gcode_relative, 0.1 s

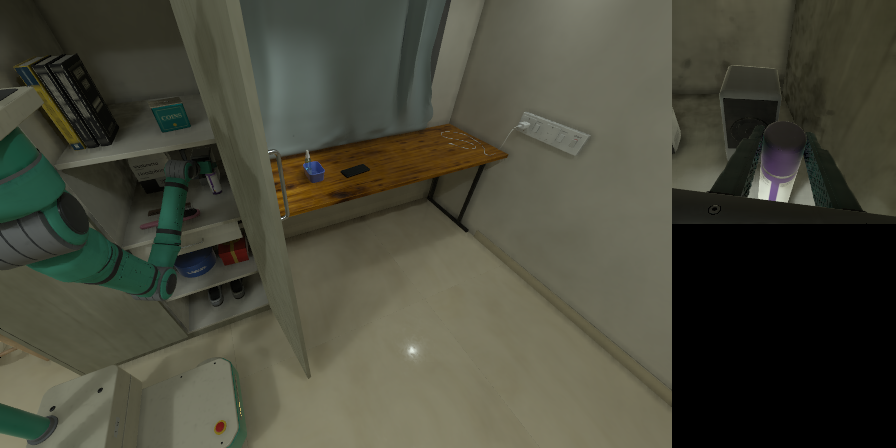R 287 703 149, 27 86 -43, 95 -30 0, 46. Camera 399 -493 751, 29 68 -68, 92 -40 0

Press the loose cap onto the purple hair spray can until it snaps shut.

G91 G1 X0.0 Y0.0 Z2.5 A0.0 B0.0 C0.0 S33.1
